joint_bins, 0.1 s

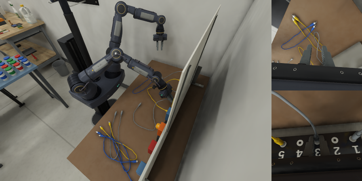R joints -61 89 -63 63 42 30 18, 654 119 885, 64 0 -77, 1 100 0, 12. L joints 59 9 24 88 -3 73 -93, 377 465 1057, 17 -24 -96, 83 56 0, 25. Torso joints 513. Base. Camera 753 -469 1652, -39 53 -76, 85 53 -6

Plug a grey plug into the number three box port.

130 129 127 125 128 129 129 1 128 128 128 128 128 128 128 57 128 128 128 128
